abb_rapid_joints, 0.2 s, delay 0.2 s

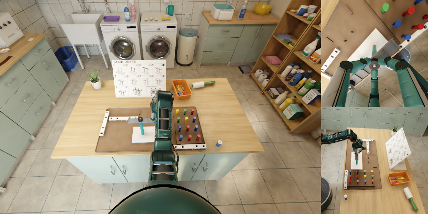R joints -3 34 80 11 -75 164, 617 54 1054, 0 0 -100, -94 -35 0, 22, tips 0 -19 153, 16 9 152, -18 10 152. Torso joints 843. Base. Head 5 49. Camera 109 6 1735, 65 5 -75, 8 -100 0
MoveAbsJ [-3.5,33.5,80.0,11.5,-75.2,163.8], vmax, fine, tool0;
g_MoveTo 21.9;
Set_thumb [0.0,-18.8,152.5];
Set_index [16.1,9.3,152.1];
Set_middle [-17.7,10.2,152.3];
Set_torso [843.1];
Set_base [0.0,0.0,0.0];
Set_head [4.6,48.9];

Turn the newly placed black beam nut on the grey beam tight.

MoveAbsJ [-4.3,33.2,80.7,7.7,-74.7,169.3], vmax, fine, tool0;
g_MoveTo 27.1;
Set_thumb [0.0,-22.8,152.0];
Set_index [17.2,9.9,151.4];
Set_middle [-20.6,11.7,152.0];
Set_base [-0.1,0.0,0.0];
